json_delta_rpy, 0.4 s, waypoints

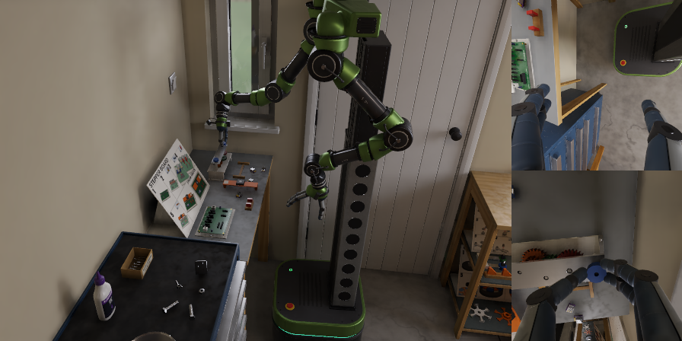R 555 -394 920, -1 -6 -100, -6 -100 6, 19, tips 0 -21 145, 12 13 146, -12 16 146. L 114 201 927, 38 -11 -92, -92 9 -39, 126, tips 0 75 145, 12 -74 147, -12 -74 147. Base. Camera 201 1791 2083, 7 -85 -52, -100 -8 0

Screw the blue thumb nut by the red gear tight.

{"right": {"position": {"x": -1.6, "y": 1.2, "z": 0.0}, "rotation": {"roll": 0.8, "pitch": -0.1, "yaw": -64.3}, "grip": 0.03, "thumb": {"thumb_x": 0.0, "thumb_y": 9.8, "thumb_z": -3.7}, "index": {"index_x": 0.0, "index_y": -7.1, "index_z": -2.5}, "middle": {"middle_x": 0.0, "middle_y": -9.3, "middle_z": -3.4}}, "left": {"position": {"x": -0.2, "y": -0.2, "z": 0.0}, "rotation": {"roll": 0.0, "pitch": -0.1, "yaw": 0.0}}, "base": {"forward": -0.1, "left": -0.1, "turn_left": 0.0}}
